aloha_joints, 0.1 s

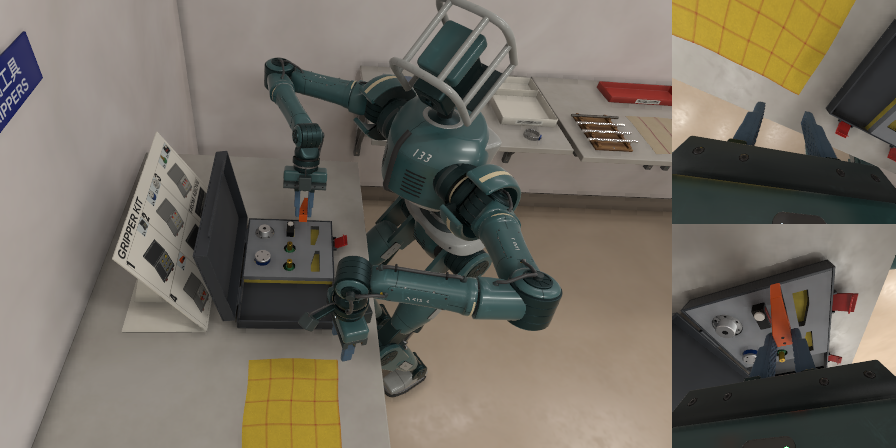R joints 93 48 -91 133 -95 71 22, 349 -86 104, 15 30 -94, -90 44 0, 21. L joints 119 61 -116 100 104 -88 26, 455 331 152, 0 0 -100, -18 -98 0, 50. Torso joints 314. Base. Camera 762 738 999, -38 -60 -71, -89 45 9
[2.086, 1.058, -2.016, 1.743, 1.810, -1.544, 0.447, 0.45, 1.624, 0.841, -1.587, 2.325, -1.660, 1.242, 0.392, 0.19, 0.314, 0.000, 0.000, 0.000]

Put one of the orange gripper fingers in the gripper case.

[2.087, 1.058, -2.015, 1.743, 1.812, -1.546, 0.446, 0.45, 1.617, 0.681, -1.599, 2.289, -1.721, 1.243, 0.516, 0.12, 0.313, 0.000, 0.000, 0.000]
